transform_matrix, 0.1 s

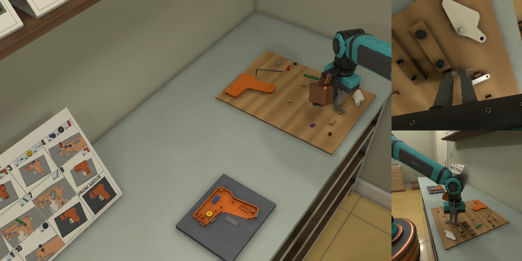R 647 -230 28, -1 0 -100, -100 -9 0, 14. Camera -65 717 1060, 60 -34 -73, -53 -85 -4
matrix: 0.091 -0.996 -0.005 0.647 -0.996 -0.091 0.003 -0.230 -0.003 0.005 -1.000 0.028; gripper: 0.014

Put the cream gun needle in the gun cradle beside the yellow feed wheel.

matrix: 0.091 -0.996 -0.003 0.647 -0.996 -0.091 -0.005 -0.229 0.005 0.003 -1.000 0.040; gripper: 0.010
